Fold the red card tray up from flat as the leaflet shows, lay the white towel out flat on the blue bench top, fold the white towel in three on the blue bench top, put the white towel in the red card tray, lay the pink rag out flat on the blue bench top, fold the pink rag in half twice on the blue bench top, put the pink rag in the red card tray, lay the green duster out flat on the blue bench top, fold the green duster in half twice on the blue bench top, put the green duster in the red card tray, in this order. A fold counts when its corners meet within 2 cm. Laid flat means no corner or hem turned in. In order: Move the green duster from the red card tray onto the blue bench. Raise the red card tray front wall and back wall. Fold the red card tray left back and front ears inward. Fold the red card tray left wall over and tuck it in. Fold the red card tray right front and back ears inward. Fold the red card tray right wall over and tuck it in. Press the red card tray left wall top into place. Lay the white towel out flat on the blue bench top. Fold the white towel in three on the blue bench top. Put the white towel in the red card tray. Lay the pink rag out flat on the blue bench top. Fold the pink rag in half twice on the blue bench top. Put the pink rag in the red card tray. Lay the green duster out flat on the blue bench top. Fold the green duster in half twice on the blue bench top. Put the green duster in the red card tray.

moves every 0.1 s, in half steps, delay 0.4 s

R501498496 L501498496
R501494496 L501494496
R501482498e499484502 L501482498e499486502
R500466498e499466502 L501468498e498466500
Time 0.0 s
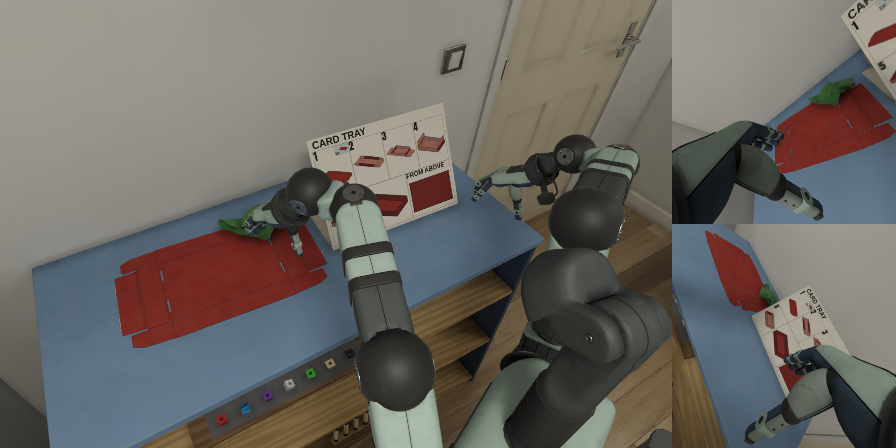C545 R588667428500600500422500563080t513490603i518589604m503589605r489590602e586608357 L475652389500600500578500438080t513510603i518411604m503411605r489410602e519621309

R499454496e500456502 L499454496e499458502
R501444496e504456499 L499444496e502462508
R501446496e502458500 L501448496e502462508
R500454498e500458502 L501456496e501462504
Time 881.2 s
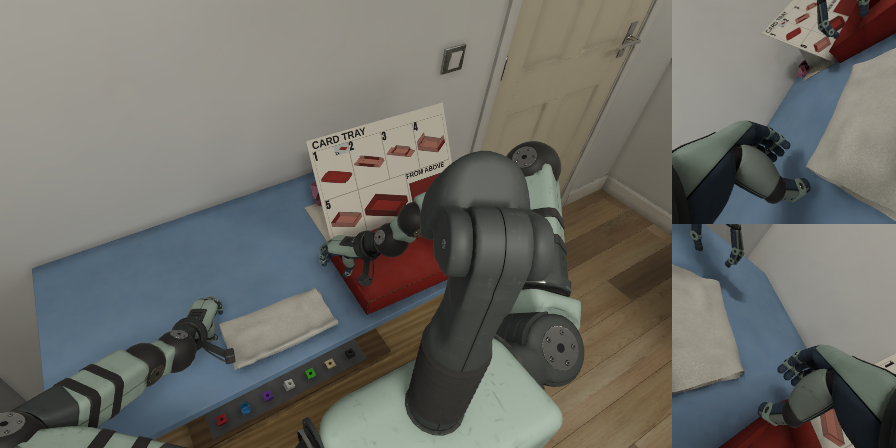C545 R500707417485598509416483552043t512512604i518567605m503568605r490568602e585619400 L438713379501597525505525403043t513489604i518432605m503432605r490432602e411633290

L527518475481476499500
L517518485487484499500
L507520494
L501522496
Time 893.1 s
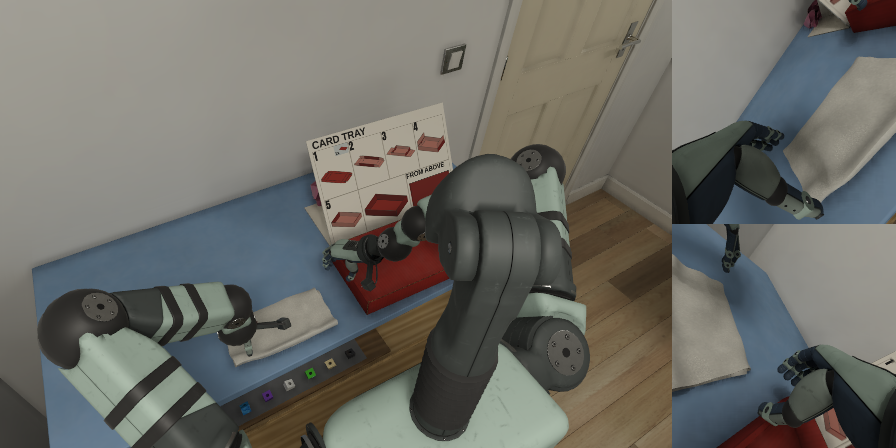C545 R505708411486599509416483552043t512512604i518567605m503568605r490568602e591619390 L454711371500600499543499410080t513511603i517411604m503410605r490410602e435613308

hold
hold
hold
hold
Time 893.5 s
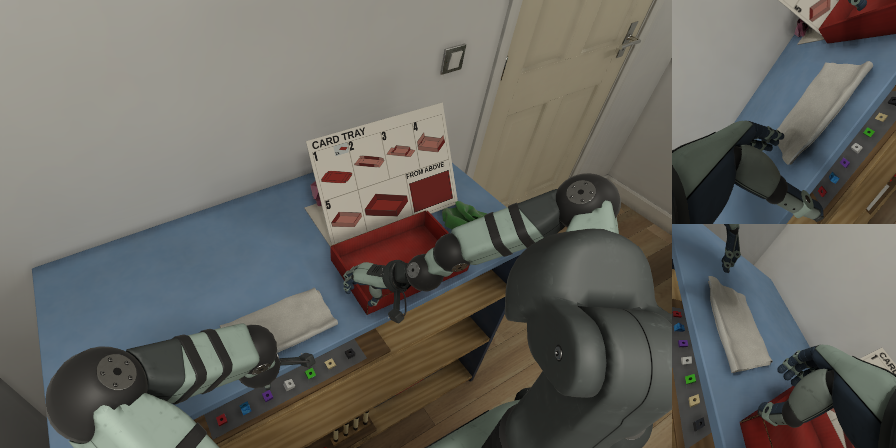C545 R515706395485598510417482553043t512512604i518567605m503568605r490568602e598619379 L464709356499600501542501409080t512511603i517411604m503410605r490410602e441614298

hold
hold
hold
hold
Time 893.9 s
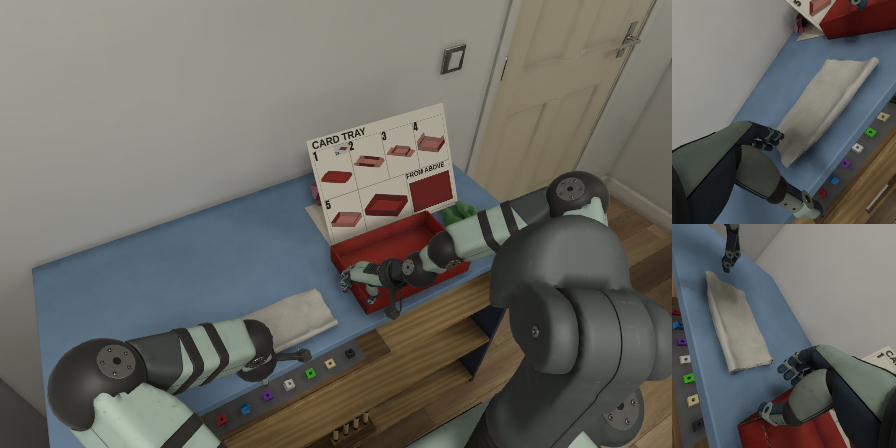C545 R513708398485599509417483553043t512512604i518567605m503568605r490568602e598619379 L462711359500600499542499409080t512511603i517411604m503410605r490410602e441613299

hold
R489510482506510507500t500498500i500502500m500501500r500502500 L496500501502502501500t500496502i500502501m500503501r500502500
R479520466509518512500i500501500r500501500 L491502504505504503500t500494501i500505501m500506500r500505500
R472526462512520514500t500495500i500504500m500504500r500504500 L485506506504504501500t500492501
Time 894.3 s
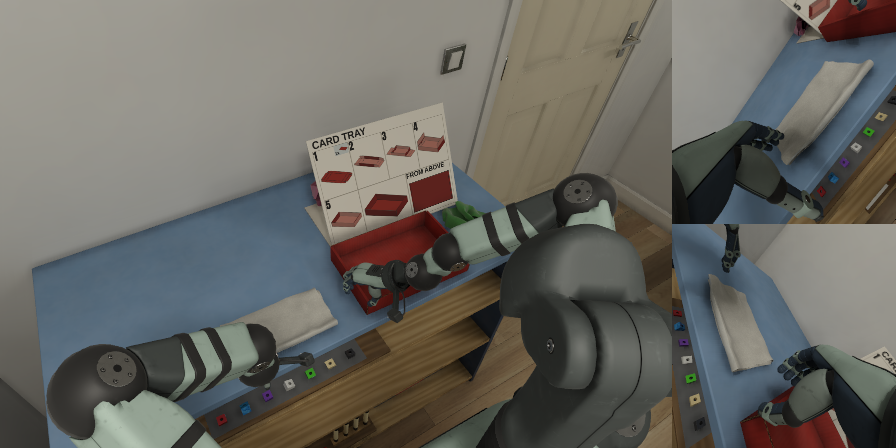C545 R514707397485598509417483553043t512512604i518567605m503568605r490568602e598619379 L463710358500600500542500409080t512511603i517411604m503410605r490410602e441614299

R472530462512520514500 L484508508504504501500t500495501i500505500m500505500r500505500
R484534463512518514500 L486508510504504501500t500494501i500505500m500506500r500505500
R501538465511516512500 L488506509504504501500t500492500i500506500m500507500r500506500
R508538465509514510500 L489506507505504503500i500505500m500509500r500508500
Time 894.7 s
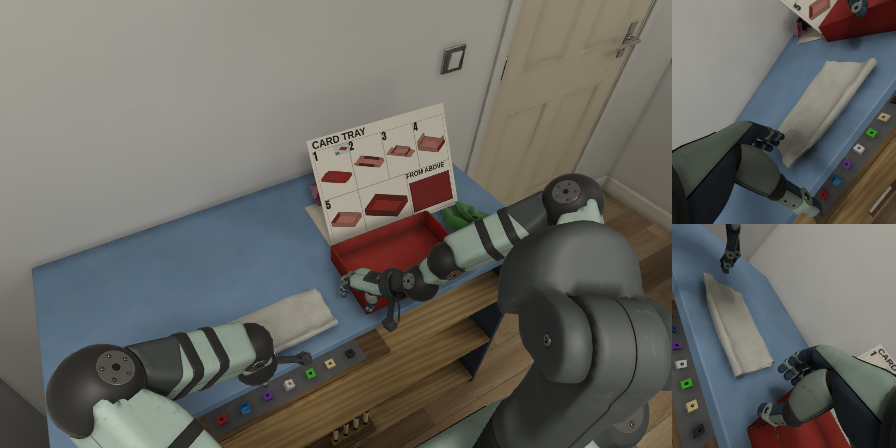C545 R511710393481597515423476559046t512510604i518569605m503569605r490569602e590622381 L461710359499600502540502408080t512508604i517415605m503414605r490413602e439615298

R506532467509512510500 L491504504505504503500t500494499i500505500m500505500r500505500
R503518479506508507500 L495502503t500499499i500505500m500505500r500505500
R502506491 Li500501500m499500500r500504500
Lt500490500i500505500m500503500
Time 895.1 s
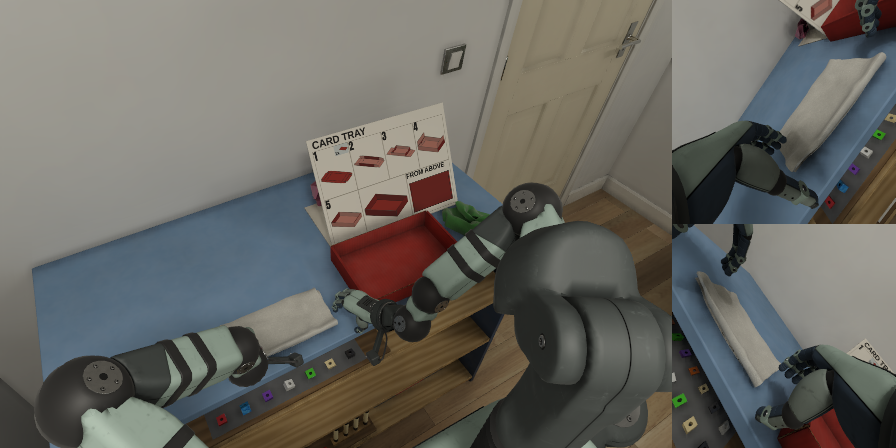C545 R508718386475593526434464566052t512507604i518572605m503572605r490572602e579631384 L458712361498600505537505407064t513498605i517421605m504421605r490420602e437618296

Lt500498500i500502500m500501500r500501500
Lt500492500i500505500m500503500r500501500
Lt500503500i501500500m500501500
R493498496497500497500 L500500500
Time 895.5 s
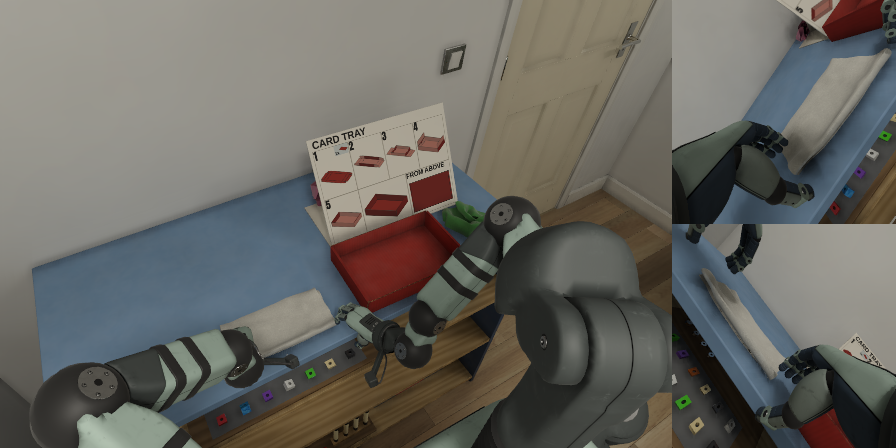C545 R508722383472591530439459568052t512507604i518572605m503572605r490572602e577636384 L457713362497600506536507407057t513496604i517425605m503426605r490426602e436619296

R488494501492502494500 L497502505i500499500
R490492509487506491500e525554508 L496502507498500499500
R488490511484508487500 L498502509
R484488510483508484500 L496504509
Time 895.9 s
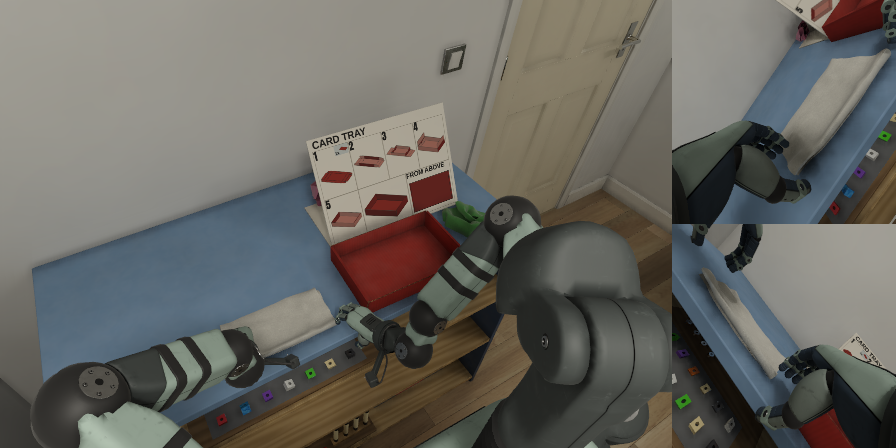C545 R508721383473592530438460568052t512507604i518572605m503572605r490572602e579639385 L457713362497600506536507407049t513491604i518429605m503428605r490427602e436619296

R484488508483506484500 L493504506498500499500
R484486508484506485500 L493504506
R484486510484508485500 L496502507
R484488508484506485500 L496500509498500500500
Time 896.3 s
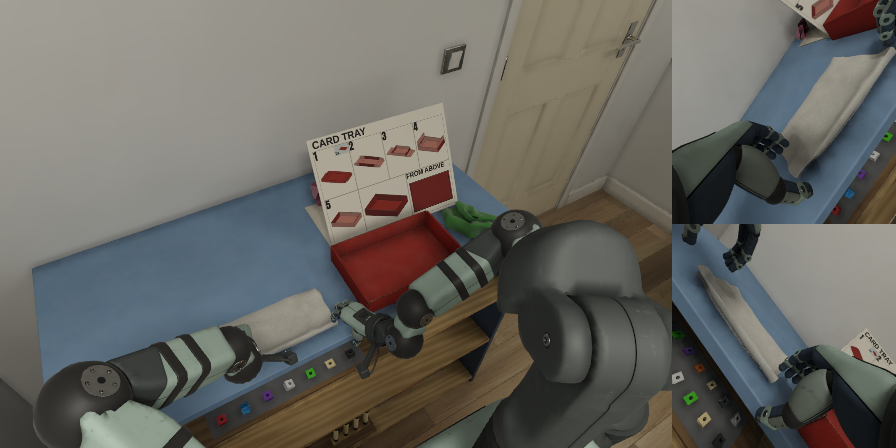C545 R505720384481596521439472574052t512507604i518572605m503572605r490572602e579646386 L456714364498600505536506407052t512493604i517428605m503428605r490427602e436620297

R491502504489504490500 L497500505
R498514500
R501522496
R500522494e500524500
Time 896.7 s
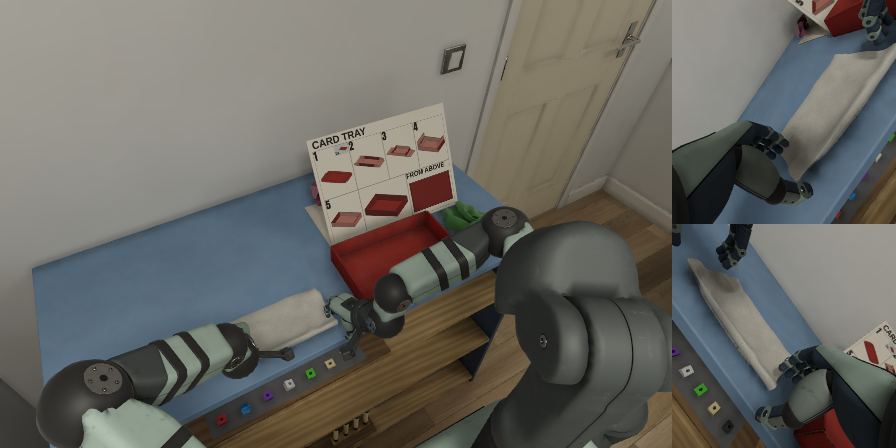C545 R502718386493599509441489580052t512507604i518572605m503572605r490572602e574641385 L454715366499600504536504407052t512493604i517428605m503428605r490427602e436620298

R502518493
R505514495
R505514495
R504512493
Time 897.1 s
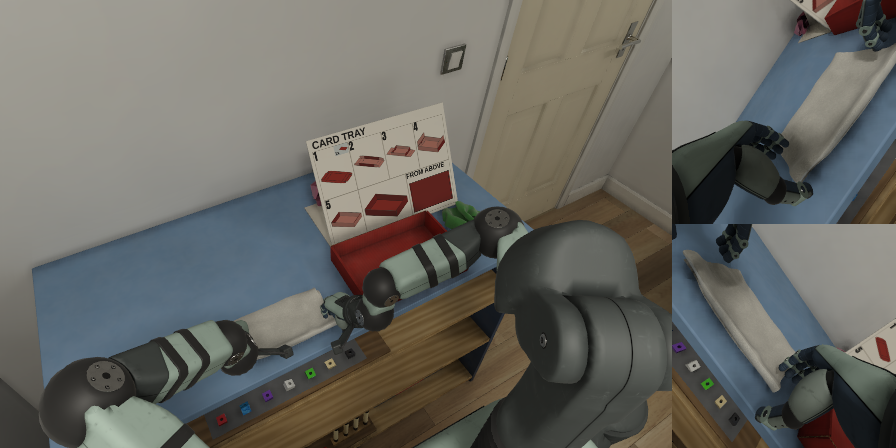C545 R501721387496600506441493581052t512507604i518572605m503572605r490572602e572644384 L454715367499600503536503407052t512493604i517428605m503428605r490427602e436620298

R504510493
R502508493
R500492498
R495474503498500499500
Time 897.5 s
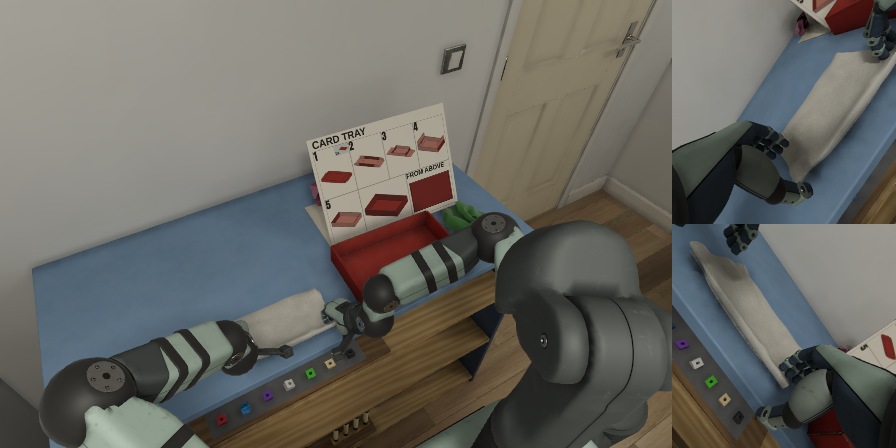C545 R501725386496600506441493581052t512507604i518572605m503572605r490572602e572647385 L454715367499600503536504407052t512493604i517428605m503428605r490427602e436620298

R491464506498502499500
R492462508498502499500
R494462508498502499500
R496466507498502499500
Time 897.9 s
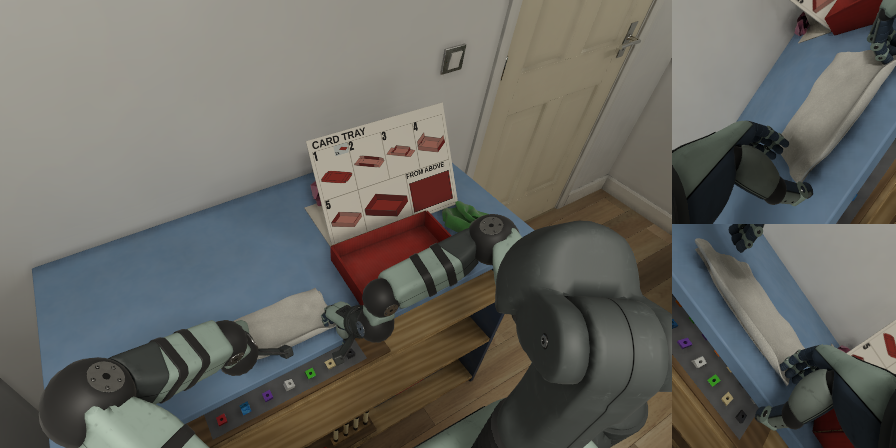C545 R501725385496600506441493581052t512507604i518572605m503572605r490572602e571645384 L454715367498600503536504407052t512493604i517428605m503428605r490427602e436620298

R497478505
hold
hold
R501498498
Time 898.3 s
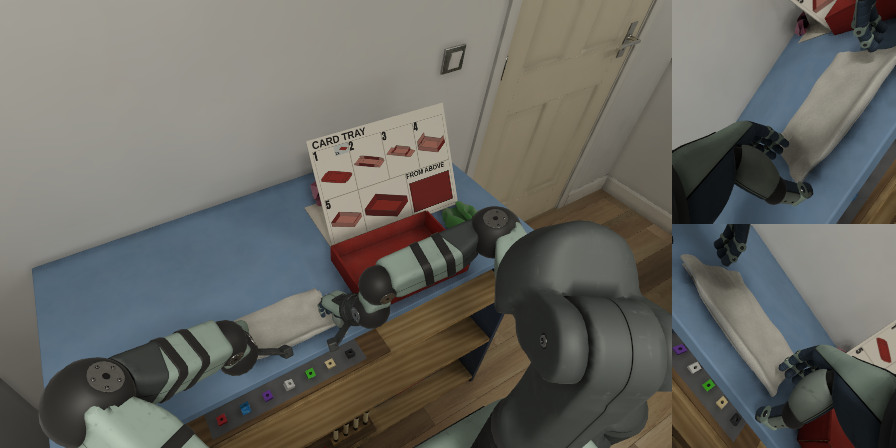C545 R499717387497600504442496582052t512507604i518572605m503572605r490572602e571640384 L454715367499600503536504407052t512493604i517428605m503428605r490427602e436620298

hold
hold
hold
hold
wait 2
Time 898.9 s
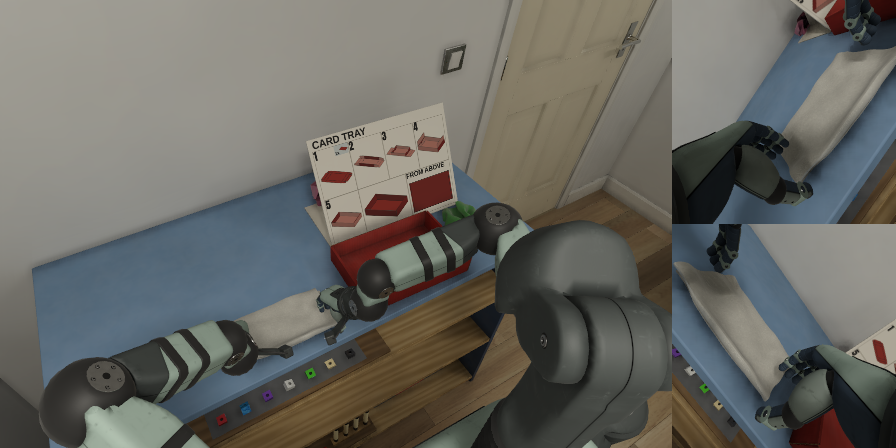C545 R499715388498600503443496582052t512507604i518572605m503572605r490572602e571639384 L454715367498600503536504407052t512493604i517428605m503428605r490427602e436620298

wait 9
R498510507 L499512504
R495522514 L498526509
R494530516e501530504 L498530509
R494530516 L498526507
R498526509500500500500 L499524502
R500522500 L500522498
R501522496 L500520498
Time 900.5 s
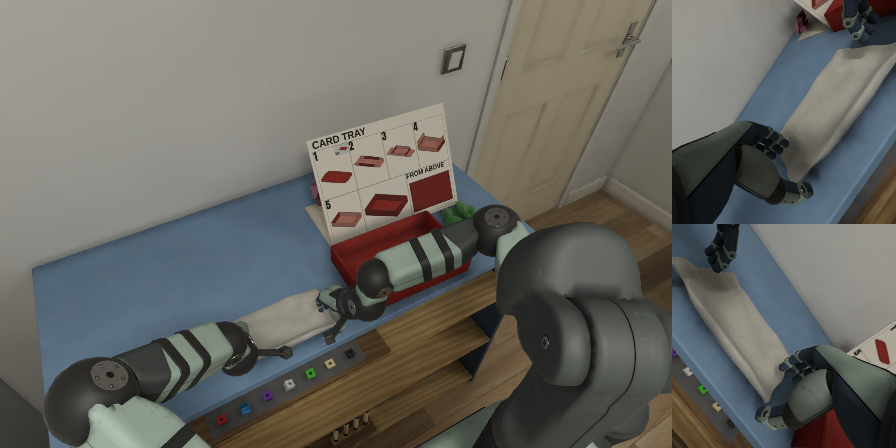C545 R498718390498600503442496582052t512507604i518572605m503572605r490572602e571643384 L453719368498600503536503407052t512493604i517428605m503428605r490427602e437623301

R501520496 L501520498
R504512493 L506512490e496516499
R511504485 L510504483
R514504480 L513502476
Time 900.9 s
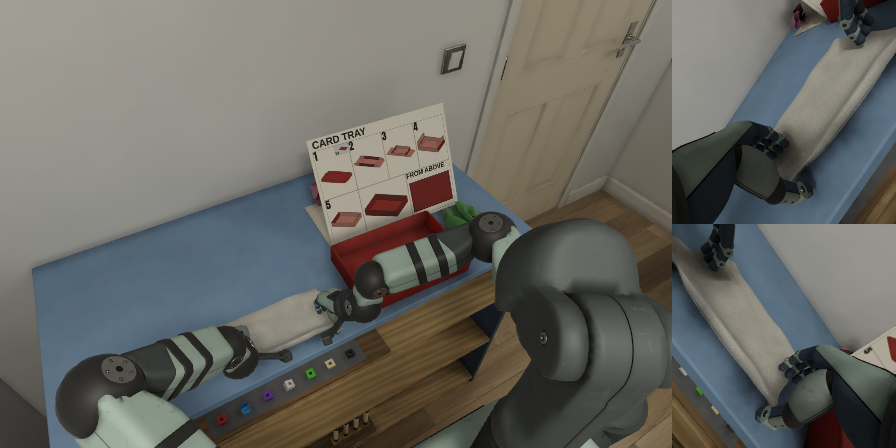C545 R497724392498600503442496582052t512507604i518572605m503572605r490572602e570646384 L453724369498600503536504407052t512493604i517428605m503428605r490427602e436627302

R513504478 L515502476
R513504478t501500500 L515502478
R515504478 L513502478
R515504476 L513502476m500501501
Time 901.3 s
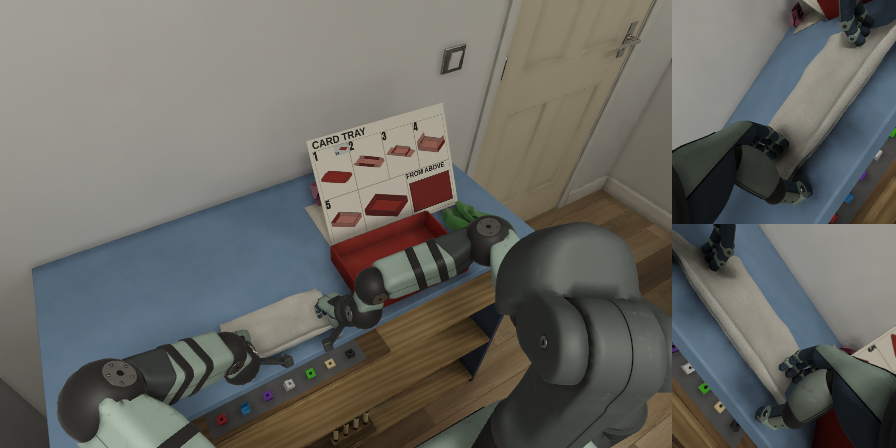C545 R498726390497600503442496582053t512507604i518572605m503573605r490572602e570647384 L454726367498600504536504407052t512492604i517428605m503427605r490427602e435628301

R513506478m501498501 L513502476
R511506479m501497501 L511502477m500502501
R513506478 L513502476500500500500
R515508478505500503500m500496501 L514506474507500502500m501504500
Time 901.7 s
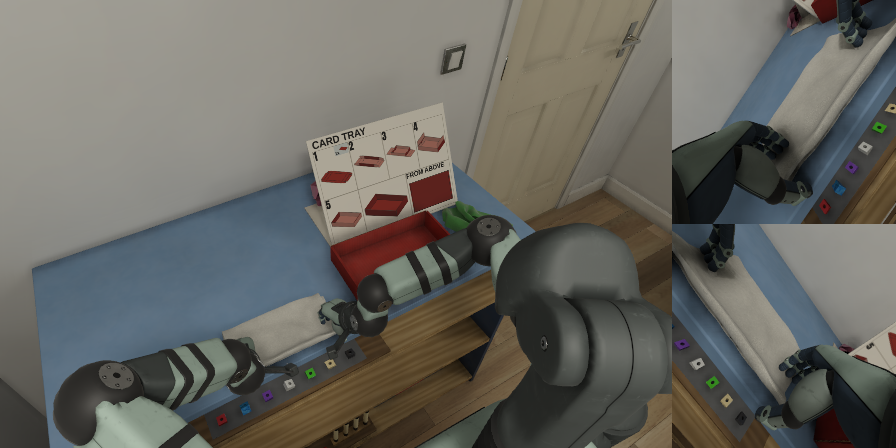C545 R500726386497600504443495582053t513507604i518572605m503574605r490572602e570647384 L456726363498600504536504407053t512493604i517428605m503427605r490427602e435627301

R517510477510500508500i499500500 L514508472514500505500
R518510475513500509500m500495500 L515508469516500504500
R516512475515500509500 L515508471516500506500
R510512483515500511500i501500500m500494500e471506491 L512508483518500508500m500504500
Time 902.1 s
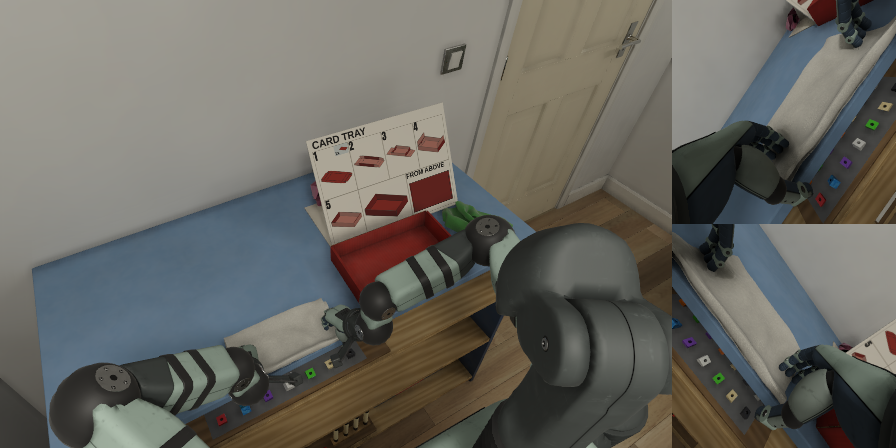C545 R502726382496600505443494582054t513507604i518572605m504574605r490572602e569647384 L459726358498600505536506407053t512493604i517428605m503426606r490427602e434628300

R506512490516500513500i501500500e464500488 L506510492520502507500
R505510495515500511500 L505510497518502506500
R505508495512500507500m500494500e468512487 L505510495514500505500m500503500e522506538
R504510493508500506500e461502483 L505510495511500503500
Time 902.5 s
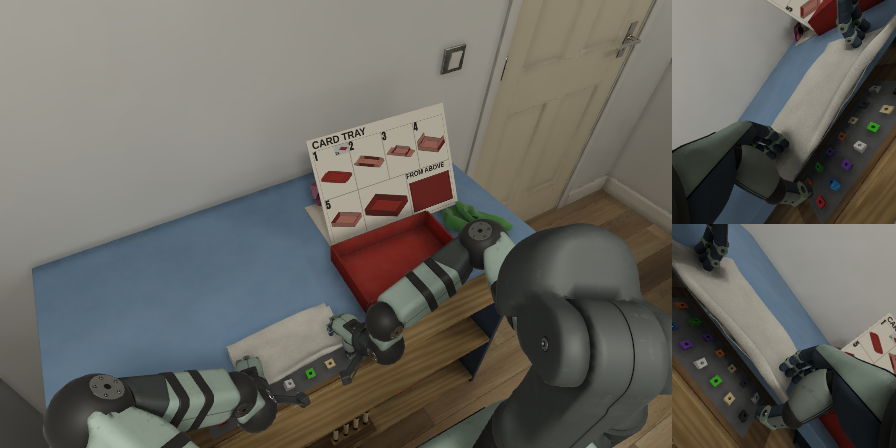C545 R504728378488598516444480580053t513507604i517572605m504574605r490572602e565649383 L461727354493598518536520409053t512494604i517428605m504427605r490428602e432633298

R503512489506500507500e434480465 L505512495509500504500e575498595
R502508493508500506500e411464448 L501508496509500504500m500504500
R502506500507500502500i500499500m500493500e434470457 L497502497507500502500e579512577
L498500499m500505500
